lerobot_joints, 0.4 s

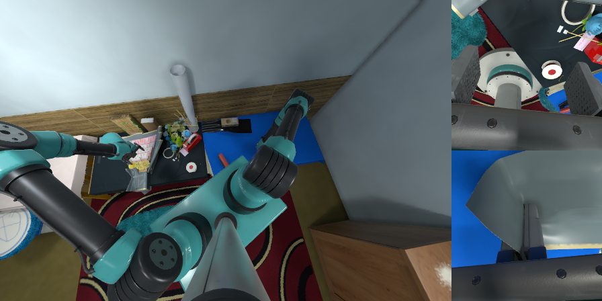R joints 70 85 105 4 -35 46, 126 -508 17, 11 -8 -99, -85 51 -13, 2. L joints 8 64 112 -87 20 99, 593 216 299, 1 0 -100, 35 -94 0, 94. Camera 14 -34 1165, 29 -22 -93, -61 -79 0
{"right_j1.pos": 69.7, "right_j2.pos": 84.7, "right_j3.pos": 105.4, "right_j4.pos": 4.5, "right_j5.pos": -35.4, "right_j6.pos": 46.3, "right_grip.pos": 2, "left_j1.pos": 7.5, "left_j2.pos": 64.4, "left_j3.pos": 111.5, "left_j4.pos": -87.5, "left_j5.pos": 19.7, "left_j6.pos": 99.4, "left_grip.pos": 100}

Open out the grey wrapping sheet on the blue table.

{"right_j1.pos": 67.9, "right_j2.pos": 83.9, "right_j3.pos": 100.7, "right_j4.pos": 18.7, "right_j5.pos": -24.4, "right_j6.pos": 33.2, "right_grip.pos": 0, "left_j1.pos": 7.5, "left_j2.pos": 64.4, "left_j3.pos": 111.5, "left_j4.pos": -87.5, "left_j5.pos": 19.7, "left_j6.pos": 99.4, "left_grip.pos": 100}
